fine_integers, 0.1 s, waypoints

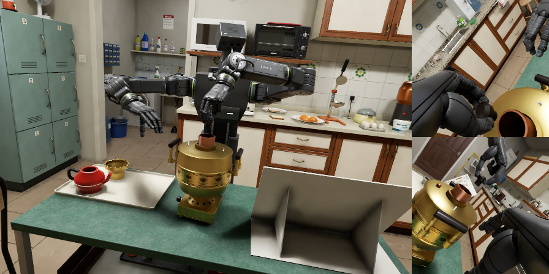R 564 -191 285, 16 34 -93, 39 84 37, 81, tips 12 -8 104, 18 83 106, 3 87 105, -11 87 103, -24 87 86. L 577 4 354, 3 -2 -100, -92 40 -4, 19, tips 13 -25 104, 21 -56 105, 5 -57 105, -9 -35 47, -18 -35 43. Base. Camera 1371 96 532, -95 -12 -29, -15 99 8
56395,-19120,28451,6528,29315,5693,8060,1213,-809,10398,1763,8315,10608,315,8709,10497,-1071,8741,10262,-2372,8682,8638,57670,409,35377,-17171,26185,-558,1907,1285,-2456,10402,2062,-5589,10536,532,-5658,10467,-869,-3529,4730,-1815,-3502,4274,0,0,0

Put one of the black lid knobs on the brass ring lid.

56402,-19093,28384,6426,29387,5637,7989,1219,-807,10402,1779,8689,10465,311,8700,10586,-1064,8661,10251,-2294,8665,8695,55085,-6039,32377,-17704,25860,-613,472,1585,-4056,9903,1862,-4689,10236,513,-4977,10209,-887,-3545,4722,-1757,-3410,4342,96,46,0
